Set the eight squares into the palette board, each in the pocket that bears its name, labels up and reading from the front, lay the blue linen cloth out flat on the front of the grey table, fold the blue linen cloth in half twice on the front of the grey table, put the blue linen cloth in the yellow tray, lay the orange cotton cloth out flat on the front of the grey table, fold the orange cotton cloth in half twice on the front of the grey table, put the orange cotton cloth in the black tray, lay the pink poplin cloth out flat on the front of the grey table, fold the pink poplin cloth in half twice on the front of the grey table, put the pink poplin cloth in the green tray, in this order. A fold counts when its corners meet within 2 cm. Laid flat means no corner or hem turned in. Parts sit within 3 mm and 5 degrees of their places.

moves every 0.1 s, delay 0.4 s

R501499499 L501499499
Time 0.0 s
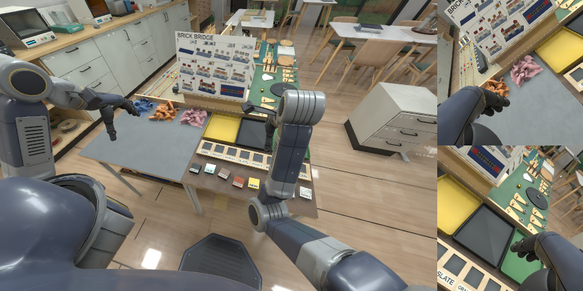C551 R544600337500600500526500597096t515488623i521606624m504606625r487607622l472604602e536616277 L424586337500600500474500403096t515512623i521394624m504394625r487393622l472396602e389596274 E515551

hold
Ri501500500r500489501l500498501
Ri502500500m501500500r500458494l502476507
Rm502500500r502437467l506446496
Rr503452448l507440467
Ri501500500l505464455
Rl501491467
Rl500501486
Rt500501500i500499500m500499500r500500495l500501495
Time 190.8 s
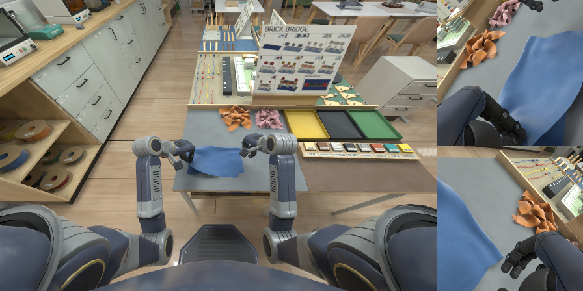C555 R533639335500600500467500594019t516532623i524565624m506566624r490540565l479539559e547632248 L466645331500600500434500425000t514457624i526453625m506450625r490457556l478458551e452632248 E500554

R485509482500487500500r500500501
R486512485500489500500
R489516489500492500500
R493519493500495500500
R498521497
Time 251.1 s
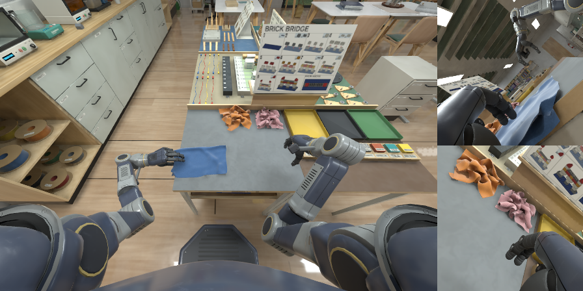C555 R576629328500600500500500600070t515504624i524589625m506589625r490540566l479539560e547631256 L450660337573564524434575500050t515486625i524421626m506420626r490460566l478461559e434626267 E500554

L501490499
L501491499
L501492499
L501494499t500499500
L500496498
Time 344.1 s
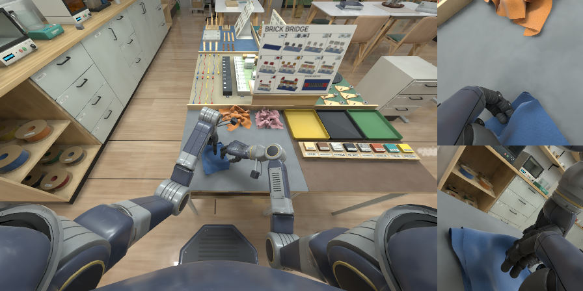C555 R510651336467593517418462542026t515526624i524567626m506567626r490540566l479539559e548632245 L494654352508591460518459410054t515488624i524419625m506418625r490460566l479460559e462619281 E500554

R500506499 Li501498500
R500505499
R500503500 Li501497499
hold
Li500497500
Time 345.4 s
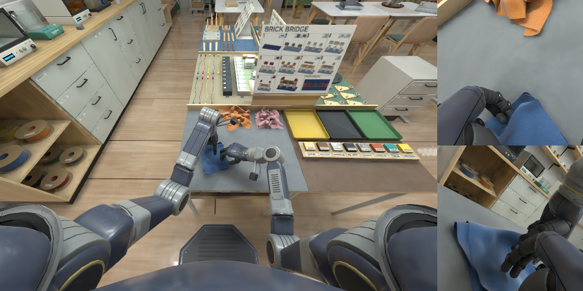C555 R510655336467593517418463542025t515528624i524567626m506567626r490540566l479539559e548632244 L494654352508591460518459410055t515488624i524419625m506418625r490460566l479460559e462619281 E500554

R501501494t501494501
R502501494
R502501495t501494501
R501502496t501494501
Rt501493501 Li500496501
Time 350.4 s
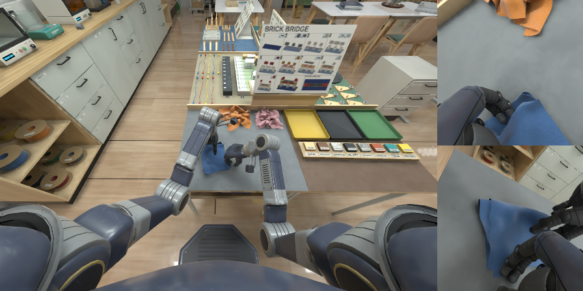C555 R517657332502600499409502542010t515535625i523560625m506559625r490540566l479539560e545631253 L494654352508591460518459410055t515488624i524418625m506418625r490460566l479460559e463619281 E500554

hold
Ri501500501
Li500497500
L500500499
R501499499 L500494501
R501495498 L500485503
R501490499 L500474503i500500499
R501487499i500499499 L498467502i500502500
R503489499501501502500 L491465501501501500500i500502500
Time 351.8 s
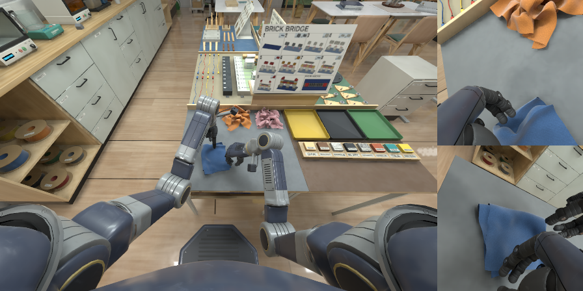C555 R518652330501600500409501542010t515535625i524559625m506559625r490540566l479539560e545631253 L492640353507592461518460410055t515488624i524417625m506418625r490460566l479460559e464615286 E500554

R507496498503503506500 L463492486508508500500
R507496498503502505500 L463492487508508500500
R506496498503502505500 L464492488508508500500
R506495499503503505500 L464493489508508500500
R506496499503503505500 L465493488508508500500
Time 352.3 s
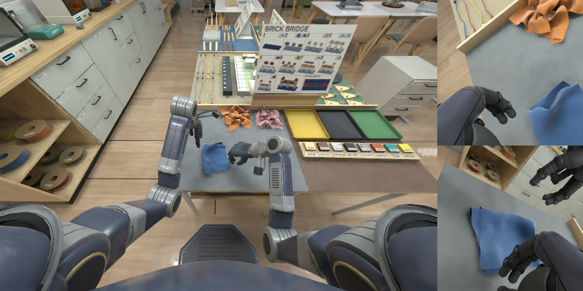C555 R521649330491599505412490546010t515535625i524559625m506559625r490540566l479539560e547632249 L475632348503596473505473404055t515488624i524418625m506418625r490460566l479460559e455622278 E500554

R506497499503503506500 L465492487508507500500
R506497499503503505500 L468492488507507500500
R506497499502502504500 L471494490507506500500
R504498500502501503500 L479496492505504500500
R502499499501501502500 L487497494503503501500
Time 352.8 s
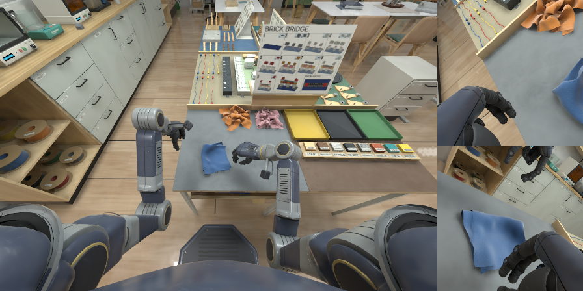C555 R524647330482598512416479550010t515535625i524559625m506559625r490540566l479539560e548632244 L455628343501599489490489401055t515488624i524418625m506418625r490460566l479460559e448627268 E500554

L493498496
hold
hold
hold
R493498502499504499500t500504499i499499500m500499500
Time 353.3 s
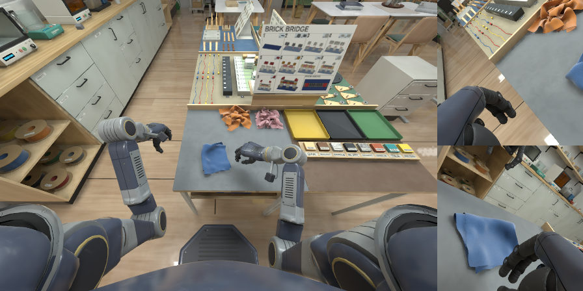C555 R526646330476596516420471552010t515535625i524559625m506559625r490540566l479539560e549633242 L442625339500600500480500402055t515488624i524418625m506418625r490460566l479460559e445629263 E500554

R486497505498509498500t501513496i499495499m500495498r500500498l500500499
R482497506497512497500t500505498i499499499m500498499r499500500l501500500
R481497507496513496500t501511496i499495498m500495497r500500498l500500498
R480497507496514496500t499498501i500500501m500500501r500500501l500500501
R479497507497514496500t500506498i499496499m500496499r500500499l500500499
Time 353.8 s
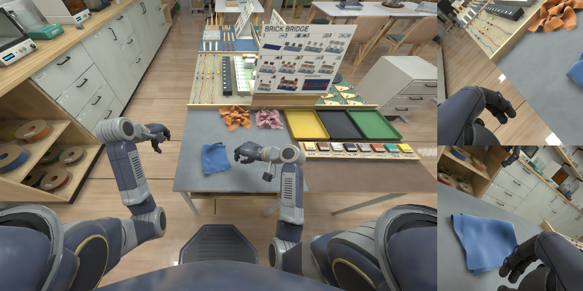C555 R524646331477596516422472556007t515537624i524558625m506559625r490540566l479539560e549633241 L441625338499600500480500402055t515488624i524418625m506418625r490460566l479460559e445629263 E500554

R480497506497514497500t502515493i498491496m499492496r500500497l501500497
R481496506496514497500t500497501i501500500m500501500r500500501l500500501
R482497506496514496500t501503499i500497499m500499500r500501500l500501500
R482499506496514496500t502510496i499494498m500495498r500501498l500501498
R483500507496514497500t501510496m500495498r500500497
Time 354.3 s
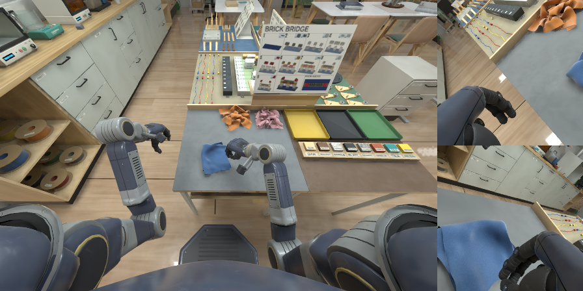C555 R514645335488598513437482575000t515545622i523554624m506554624r490540564l479539558e549633242 L441625338499600500480500402055t515488624i524418625m506418625r490460566l479460559e445629263 E500554

R483503508496513498500t499492503i501502501m500503502r500500502l500500502
R484506509496513499500r500500502l500499503
R485508510496514499500r500500502
R486508511497513498500r500500502l500500501
R487506511497511498500
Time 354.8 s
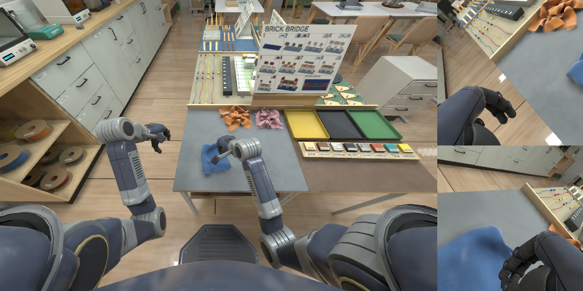C555 R504644339497600507458492591000t516546622i523554624m506553623r490541562l479540556e545632249 L441625338499600500480500402055t515488624i524418625m506418625r490460566l479460559e445629263 E500554

R489505514498506500500r500500501
R492503517
R494502519
R494503519e488493512
R494507517
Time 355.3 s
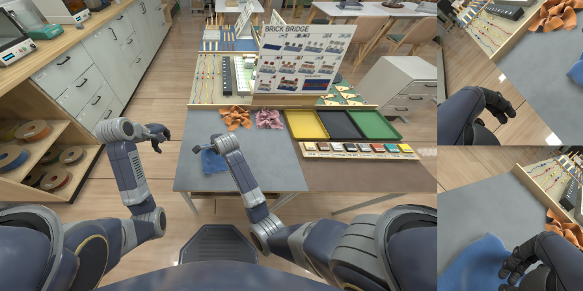C555 R496648345500600500480500598003t515538625i524556625m506556625r490541566l478539559e537629256 L441625338499600500480500402055t515488624i524418625m506418625r490460566l479460559e445629263 E500554

R495510514
R497510511
R497508507
R498504503
hold
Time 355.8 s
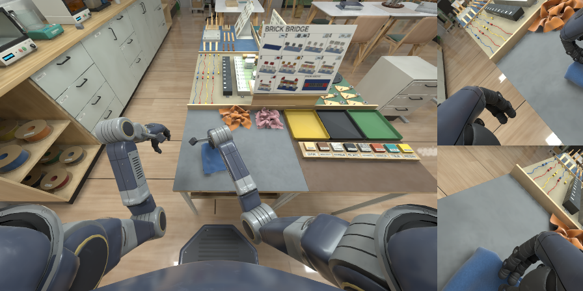C555 R492652355500600500480500598003t515538625i524556625m506556625r490541566l478539559e532626263 L441625338499600500480500402055t515488624i524418625m506418625r490460566l479460559e445629262 E500554

hold
R501498499
R501493499
R502486498
R502481498
R503480498
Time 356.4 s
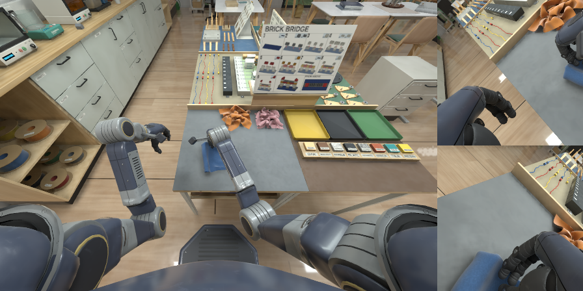C555 R491655358500600500480500598003t515538625i524556625m506556625r490541566l478539559e531625265 L441625338499600500480500402055t515488624i524418625m506418625r490460566l479460559e445629262 E500554

R508484495
R513488492
R517494490
R518498489
R518499489
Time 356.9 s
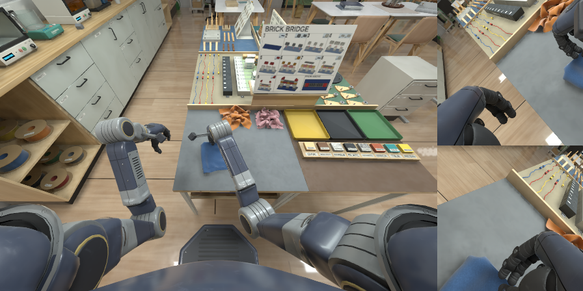C555 R492647358499600500480499598003t515538625i524556625m506556625r490541566l478539559e530624266 L441625338499600500480500402055t515488624i524418625m506418625r490460566l479460559e445629262 E500554

R518500489
R518502489
R517504489
R513509492
R508515496
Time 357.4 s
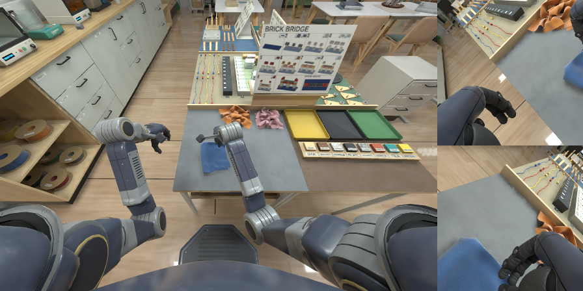C555 R501644352499600501480499598003t515538625i524556625m506556625r490541566l478539559e534627262 L441625338499600500480500402055t515488624i524418625m506418625r490460566l479460559e445629262 E500554

R503516503
R499513509
R497507514
R496502517
R496501518
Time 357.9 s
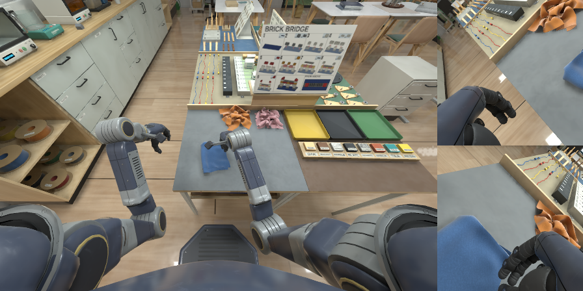C555 R508650349500600500480500598003t515538625i524556625m506556625r490541566l478539559e539629257 L441625338499600500480500402055t515488624i524418625m506418625r490460566l479460559e445629263 E500554

R497501518
R498504514
R499507509
R500505504
hold
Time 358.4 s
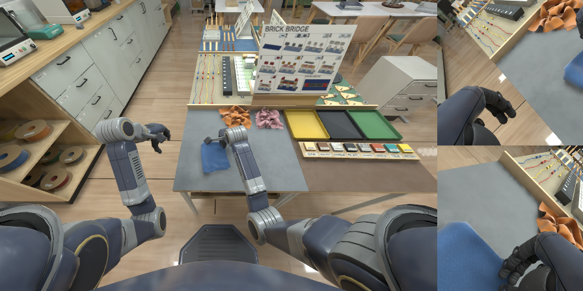C555 R506653358500600500480500598003t515538625i524556625m506556625r490541566l478539559e536628262 L441625338499600500480500402055t515488624i524418625m506418625r490460566l479460559e445629262 E500554

R500499499
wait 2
R500494499
R500487498
R501478497
R504473494
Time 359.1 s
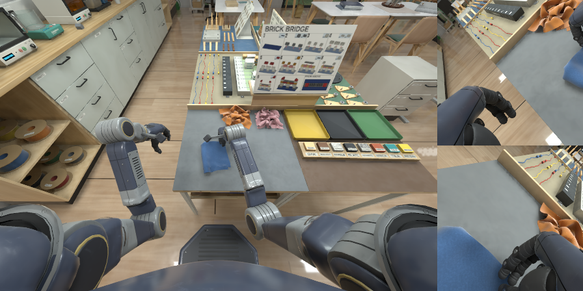C555 R505655361500600500480500598003t515538625i524556625m506556625r490541566l478539559e535626265 L441625338499600500480500402055t515488624i524418625m506418625r490460566l479460559e445629262 E500554

R512477486501498500500
R519484479503495500500
R523488476503493501500
R523490475502493501500
R522492474503494501500
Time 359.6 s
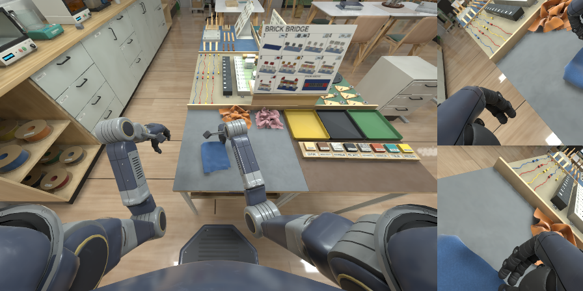C555 R506647360500600501480499598003t515538625i524556625m506556625r490541566l478539559e534626266 L441625338499600500480500402055t515488624i524418625m506418625r490460566l479460559e445629262 E500554

R521492473503494501500
R519492474502494501500
R518493478502495501500
R514495484501496500500
R509497490500498500500
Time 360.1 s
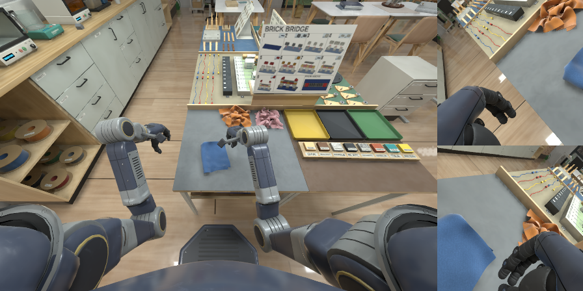C555 R517640348498600506469493595003t515538625i524556625m506556625r490541566l478539559e542630256 L441625338499600500480500402055t515488624i524418625m506418625r490460566l479460559e445629262 E500554

R504499495500499500500
hold
hold
R499501498500503500500t500496500i500504500m500504500
R498502497499507500500
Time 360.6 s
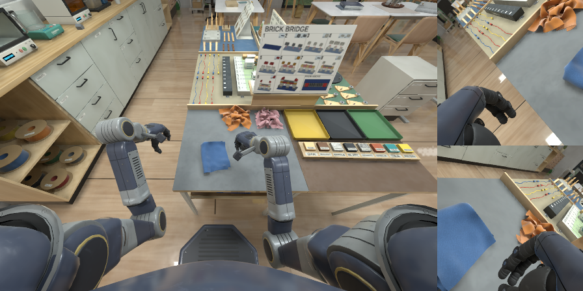C555 R525637338496599509462490592003t515538625i524556625m506556625r490541566l478539559e547632247 L441625338499600500480500402055t515488624i524418625m506418625r490460566l479460559e445629263 E500554

R496504496499511500500
R495506496498514501500
R492507495498516501500
R491508495498518500500
R492507495498518500500
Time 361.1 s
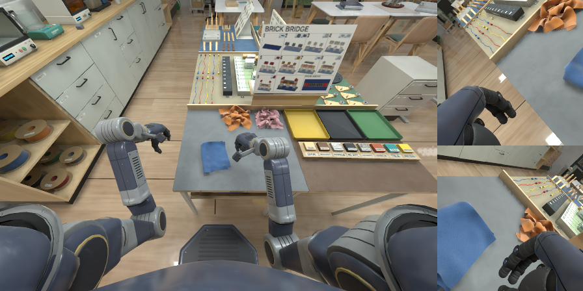C555 R525638337497600509466490594009t515535625i524559625m506559625r490541566l478539559e547632246 L441625338499600500480500402055t515488624i524418625m506418625r490460566l479460559e445629263 E500554

R493507494498518500500
R492506494498518500500
R492506494498518500500
R492506495498518501500
R492506495498518501500
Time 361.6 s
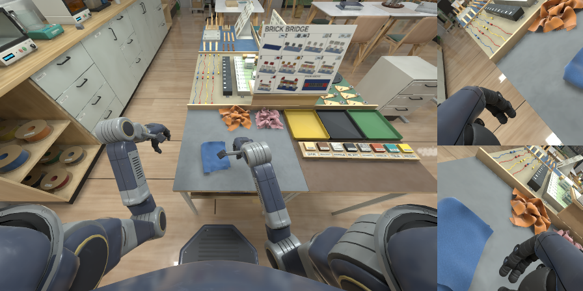C555 R521642335498600506496494600011t515534625i524560625m506560625r490541566l478539559e548632244 L441625338499600500480500402055t515488624i524418625m506418625r490460566l479460559e445629263 E500554

R492506494498517500500
R492506494498517500500
R493506494498518500500
R495507495498517500500e486497506
R495510495498514500500
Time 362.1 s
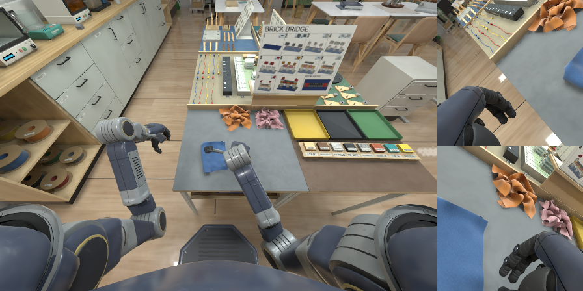C555 R517645332499600503530498595011t515534625i524560625m506560625r490541566l478539559e546632246 L441625338499600500480500402055t515488624i524418625m506418625r490460566l479460559e445629263 E500554

R495513495498510500500
R497515497
R499515498
R500512499500500501500
R500508499
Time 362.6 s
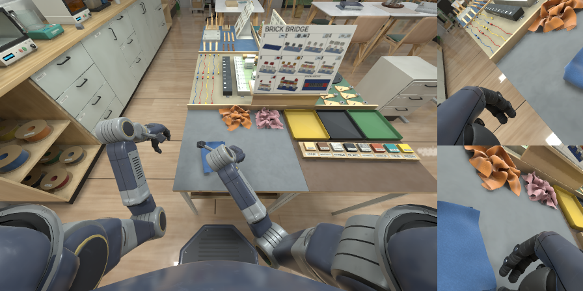C555 R513650329499600499558501581011t515534625i524560625m506560625r490541566l478539559e540631250 L441625338499600500480500402055t515488624i524418625m506418625r490460566l479460559e445629262 E500554

R501504499
hold
hold
Rt500506500i500496501m500495500
hold
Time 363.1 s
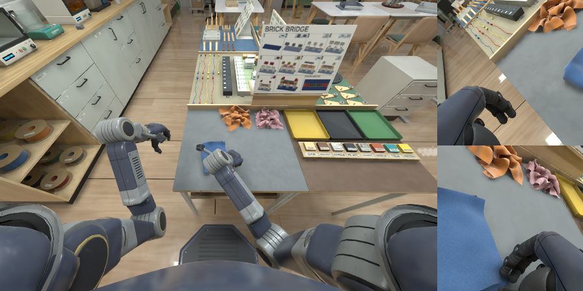C555 R512657329498600499562502579011t515534625i524560625m506560625r490541566l478539559e541631249 L441625338499600500480500402055t515488624i524418625m506418625r490460566l479460559e445629262 E500554

Rt500506500i500495500m500495500
Rt500506500i500493500m500495500
Rt500506500m500495500
Rt500505500i500494499m500495500
Rt500505499m500494499
Rt501507498i498496499m500496498
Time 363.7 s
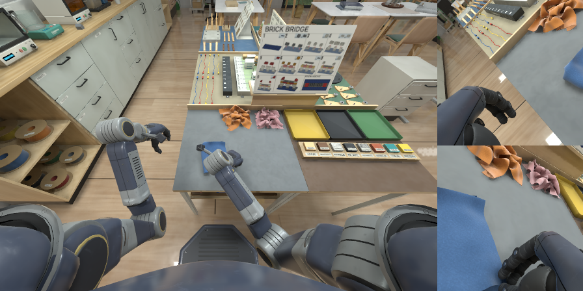C555 R512657329498600499562502579001t515539625i524555626m506555625r490541566l478539559e541631249 L441625338499600500480500402055t515488624i524418625m506418625r490460566l479460559e445629263 E500554

Rt501515495i497492497m499492496r500500497l501500498
Rt502519493i497491496m499491495
Rr500500497l501500497
Rr500500497
R501498499l501500498
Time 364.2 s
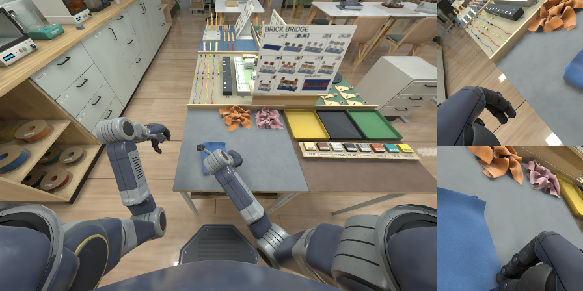C555 R512657329498600499562502579000t515543625i524549625m507550626r490541566l478539559e541631249 L441625338499600500480500402055t515488624i524418625m506418625r490460566l479460559e445629263 E500554

R501495500r500500497l500500498
R501491500l500500498
R501488501501499500500r500500497l500500498
R502487503501494499500l500501498
R502488505501489499500r499501498l500501498
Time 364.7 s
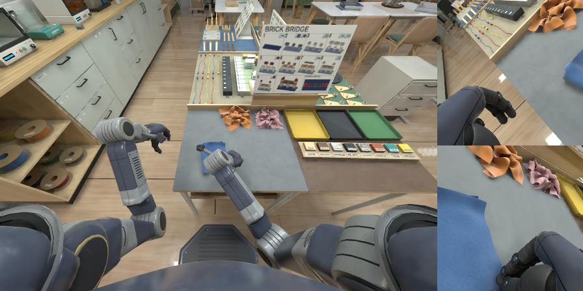C555 R512657329498600498562502579000t515545625i524547624m507550626r490541561l479539556e541631249 L441625338499600500480500402055t515488624i524418625m506418625r490460566l479460559e445629263 E500554

R502490506502486499500
R501491507503485499500t500498500i500504501m499501500r500502500l500501500
R501490508503485499500r500500504l500500503
R501490508502485499500t500500499i499502500m500500499r500499506l501499505
R501491507502487500500t500506498i499498499m500497498
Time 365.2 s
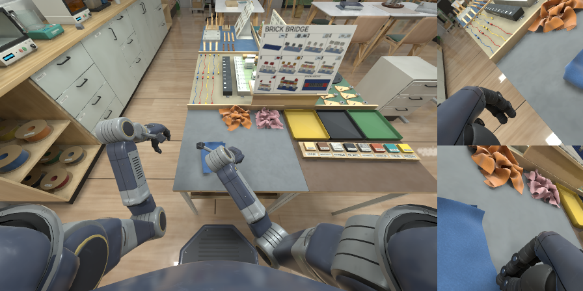C555 R513651330499600499554501584000t515545625i524547624m507550626r490541558l479540552e541631249 L441625338499600500480500402055t515488624i524418625m506418625r490460566l479460559e445629263 E500554

R501493506502489500500t501510496i498495498m500495497r500500501l500500501
R501495504502491499500t501512495i498494498m499494497r500501498l500501498
R501497502501494500500t501510496i499495498r500500497
Rt501510496i499495498r500500497l500500498
R500499500r500501497l500500498
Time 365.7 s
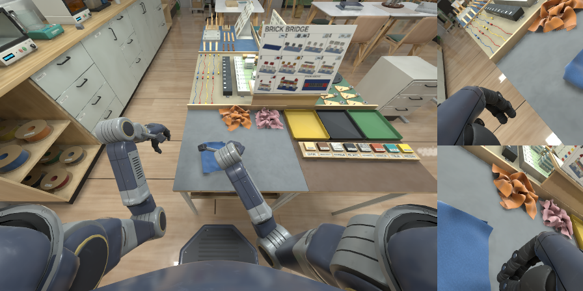C555 R513646335501600504529496595000t515544624i524550625m506551626r490541563l479540556e543632249 L441625338499600500480500402055t515488624i524418625m506418625r490460566l479460559e445629263 E500554

Rt501511496r500501498l500501498
Rr500501498
hold
Rt501510496
hold
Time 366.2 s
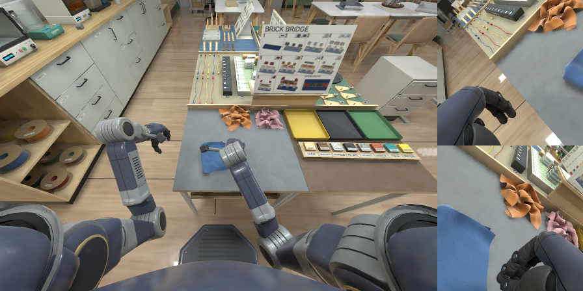C555 R513645337501600505520495598000t515545624i524549625m506550625r490541559l478540554e543632248 L441625338499600500480500402055t515488624i524418625m506418625r490460566l479460559e445629263 E500554

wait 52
R499500500500497500500t501507497i499498499m500497498
R496500501500493500500t500496500i500506501m501506500r500499504l501498502
R493501502500489499500t500483501i501515501m501513501l500499503
R490502503500486499500t500480501i500517501m500517501r500498507l500498506
R489503503499484500500i500513500m500513500r500499505
R488503502499483500500r500500504l500499504
